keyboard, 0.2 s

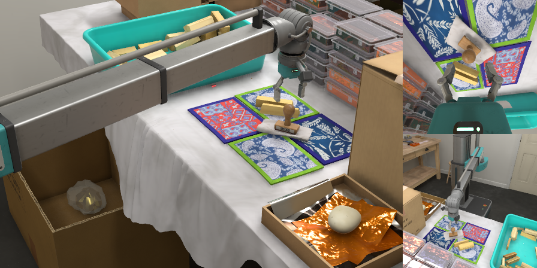R 220 780 1439, 0 100 -1, -95 0 -32, 55. Camera 888, 0 53 85, 100 1 0

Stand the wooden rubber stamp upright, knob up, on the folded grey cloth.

> r19
